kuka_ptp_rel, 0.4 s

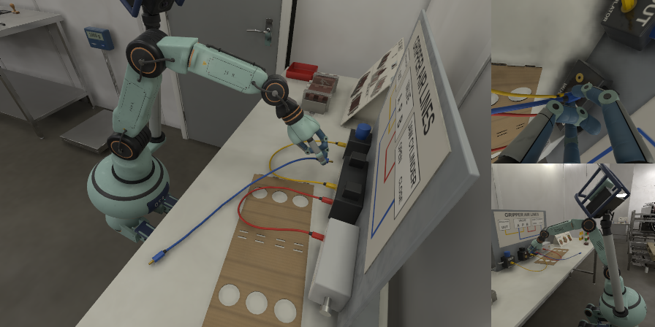R joints -12 9 85 -18 32 22, 662 91 108, 66 0 -75, 75 0 66, 20, tips 0 29 102, 11 0 144, -15 3 146. Torso joints 36. Base. Camera 678 -542 618, -29 68 -67, 92 40 1

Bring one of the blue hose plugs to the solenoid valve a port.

PTP_REL {A1 -0.09, A2 2.62, A3 0.06, A4 -0.78, A5 -2.25, A6 9.98}
GRIP(5.5)
